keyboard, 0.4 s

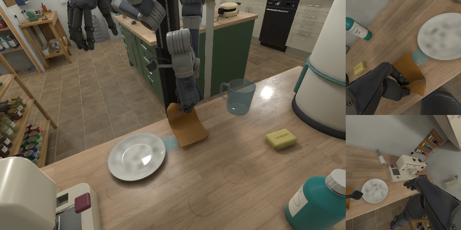R -208 121 495, 0 100 0, -33 0 -94, 96, tips 15 -12 123, 21 106 124, 4 106 125, -13 107 122, -28 104 102. L -5 401 506, -16 91 38, -34 -41 84, 4, tips 14 -28 126, 23 -47 124, 7 -48 124, -10 -42 56, -22 -42 51. Camera 487, -7 65 76, 99 10 0

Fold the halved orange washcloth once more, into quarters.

R> a1 L> d7 f8 s16 i10 j4 x4
